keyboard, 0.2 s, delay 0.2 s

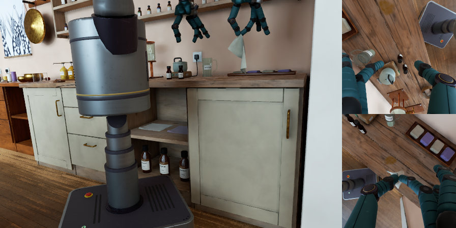R 400 -175 1385, -5 89 46, 99 -2 13, 0, tips 0 -15 233, 37 124 232, 0 11 234, -37 139 227. L 116 -179 1664, 1 100 1, -82 1 -57, 104, tips 0 68 232, 37 -160 210, 0 -65 234, -37 -164 207. Camera 992, -1 20 98, 100 5 0

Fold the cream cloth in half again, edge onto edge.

R> a5 r6 s6 i1 q2 j1
